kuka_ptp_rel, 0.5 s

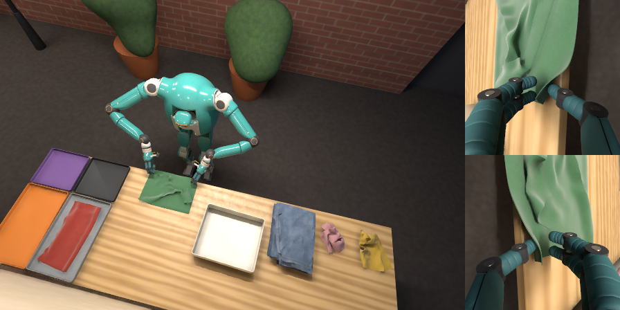R joints 47 62 -67 121 -159 47 -100, 466 -147 830, 62 35 -70, 74 1 67, 16, tips 0 -17 146, 12 16 146, -12 16 146. L joints 35 59 -53 122 -156 51 -112, 462 155 829, 63 -34 -70, -75 0 -67, 15, tips 0 16 146, 12 -16 147, -12 -16 147. Torso joints 486. Base. Camera 1099 491 2483, -48 -7 -87, -23 97 5

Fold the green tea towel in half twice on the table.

R: PTP_REL {A1 -0.66, A2 0.03, A3 -0.01, A4 0.13, A5 -0.74, A6 -0.14, A7 0.21}
R: GRIP(0.5)
R: SET_thumb({thumb_x 0.0, thumb_y 8.6, thumb_z 0.0})
R: SET_index({index_x 0.0, index_y -6.4, index_z 0.1})
R: SET_middle({middle_x 0.0, middle_y -6.3, middle_z 0.1})
L: PTP_REL {A1 -0.59, A2 -0.12, A3 -0.09, A4 0.19, A5 -0.74, A6 -0.06, A7 0.22}
L: GRIP(0.0)
L: SET_thumb({thumb_x 0.0, thumb_y -9.3, thumb_z 0.0})
L: SET_index({index_x 0.0, index_y 8.1, index_z 0.1})
L: SET_middle({middle_x 0.0, middle_y 8.1, middle_z 0.1})
